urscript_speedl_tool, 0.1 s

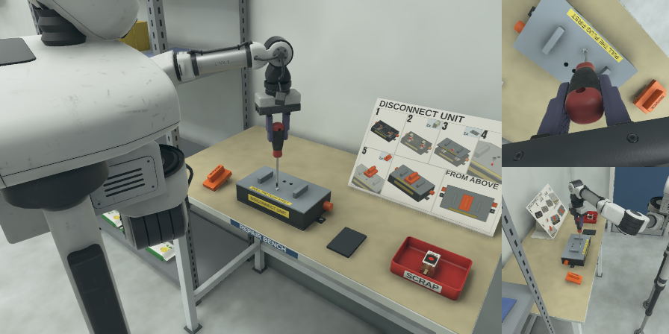R 62 407 917, 1 100 0, -97 1 -24, 31. Base. Camera 649, -1 48 88, 100 3 0

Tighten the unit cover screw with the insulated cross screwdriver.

speedl(in_tool([0.003, -0.006, 0.035, -0.01, -0.03, -1.14]), a=5)
rq_move(205)
set_base([0.000, 0.000, 0.00])
